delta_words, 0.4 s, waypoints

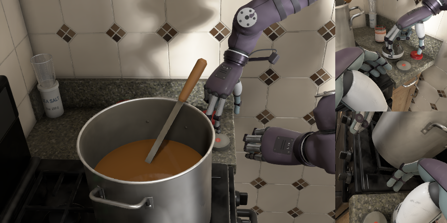R 124 643 889, 0 100 1, -65 0 -76, 85, tips 15 -8 140, 24 92 141, 6 92 141, -9 32 70, -22 32 63. L 232 610 717, 23 77 60, 90 7 -44, 114, tips 15 24 137, 21 -109 141, 4 -109 140, -13 -110 136, -28 -111 118. Camera 1668, -3 57 82, 100 5 0

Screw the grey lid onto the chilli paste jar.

R left 8 down 14 away 4 ccw 19 open 1t500500500i500500500m500500500r500500500l500500500 L right 4 down 10 away 2 tipaway 2 cw 1
